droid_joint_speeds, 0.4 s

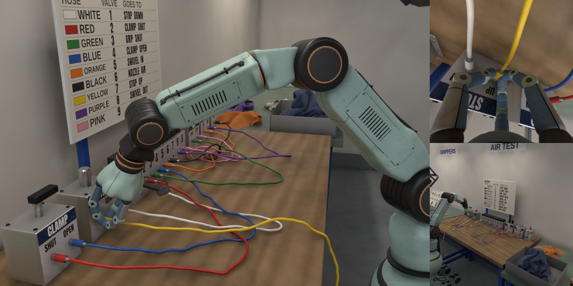R joints -27 24 77 -26 45 -47, 621 238 52, 46 -2 -89, 5 100 1, 5, tips 0 -19 145, 7 4 146, -3 4 145. Torso joints 73. Base. Camera 173 887 461, 28 -91 -30, -96 -29 -1

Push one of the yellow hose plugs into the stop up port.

[0.00, 0.00, 0.00, 0.00, 0.00, 0.00, 0.96, 0.000, -0.086, 0.024, 0.075, 0.043, 0.055, -0.071, 0.040, 0.053, 0.000, 0.000, 0.000, 0.000]
